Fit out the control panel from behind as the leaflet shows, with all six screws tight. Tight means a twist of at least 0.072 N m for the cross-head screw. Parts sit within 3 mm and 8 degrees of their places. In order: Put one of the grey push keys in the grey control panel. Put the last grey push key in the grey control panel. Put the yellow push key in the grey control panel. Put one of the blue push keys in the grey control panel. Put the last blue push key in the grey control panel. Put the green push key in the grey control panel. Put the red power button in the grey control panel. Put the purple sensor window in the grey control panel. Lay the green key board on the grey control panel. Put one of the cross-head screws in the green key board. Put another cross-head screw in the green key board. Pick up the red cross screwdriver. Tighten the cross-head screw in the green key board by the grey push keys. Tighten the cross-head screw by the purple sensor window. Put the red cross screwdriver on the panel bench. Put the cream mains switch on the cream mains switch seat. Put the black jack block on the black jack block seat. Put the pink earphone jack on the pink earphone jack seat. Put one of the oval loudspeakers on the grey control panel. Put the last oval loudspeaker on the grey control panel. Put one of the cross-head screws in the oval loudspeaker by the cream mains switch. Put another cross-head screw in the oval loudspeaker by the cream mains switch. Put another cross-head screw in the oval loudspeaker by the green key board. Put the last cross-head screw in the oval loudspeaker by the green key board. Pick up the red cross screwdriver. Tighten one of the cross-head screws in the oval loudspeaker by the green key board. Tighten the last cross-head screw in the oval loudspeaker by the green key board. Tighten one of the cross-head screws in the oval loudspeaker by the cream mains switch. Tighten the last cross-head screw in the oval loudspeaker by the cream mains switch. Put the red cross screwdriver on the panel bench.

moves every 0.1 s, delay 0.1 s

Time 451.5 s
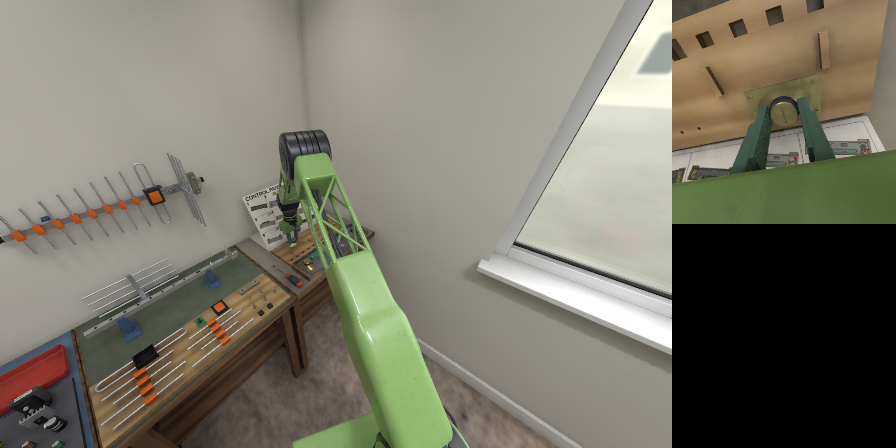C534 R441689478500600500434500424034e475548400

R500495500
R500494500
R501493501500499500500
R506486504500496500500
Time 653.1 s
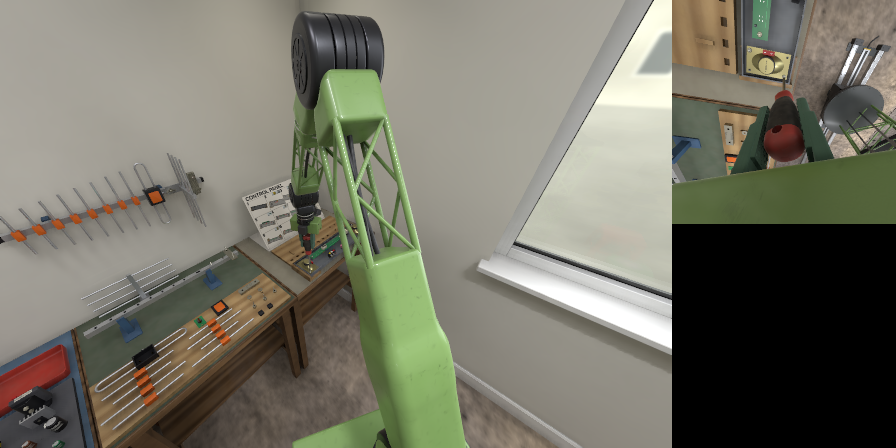C534 R468652424499600500599501488032e495498357

R499500500500461499500
R500500500500461500500
R501500500500461500500
R500500500500461500500
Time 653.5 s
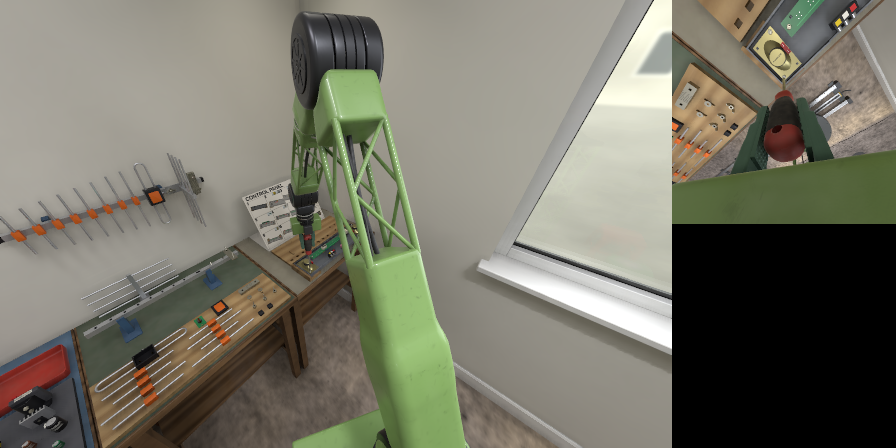C534 R467652424500600500588500547032e495498357

R500500500500461500500
R501499500500461500500
R500499500500461500500
R500500501500461500500
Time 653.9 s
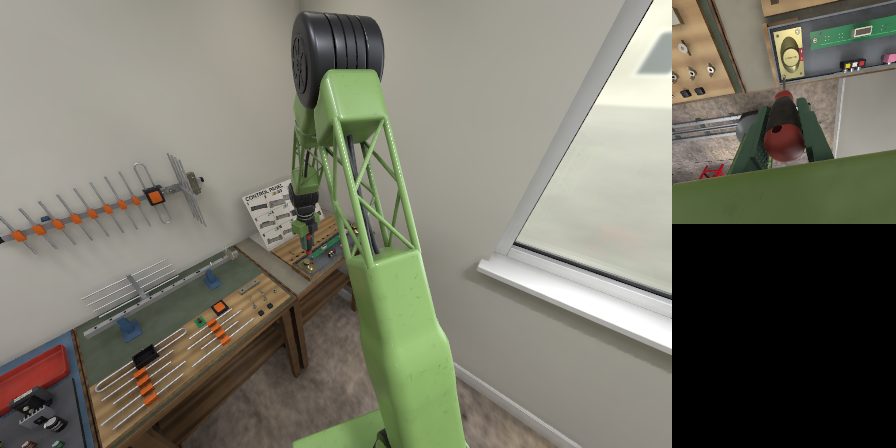C534 R467652424500600500546500589032e495498357

R500500501500461500500
R500500500500461500500
R499500500500461499500
R499500500500461499500
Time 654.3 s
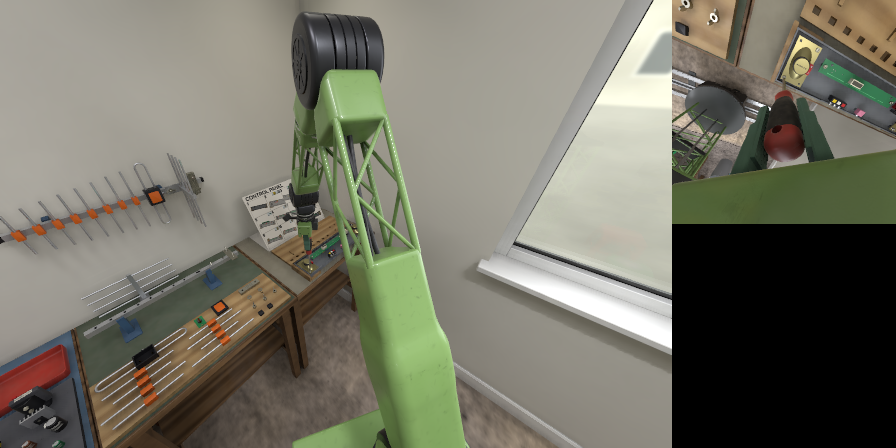C534 R467652424500600500487500599032e495498357

R500500500500461500500
R500500500500461500500
R500500500500461500500
R500500500500461500500
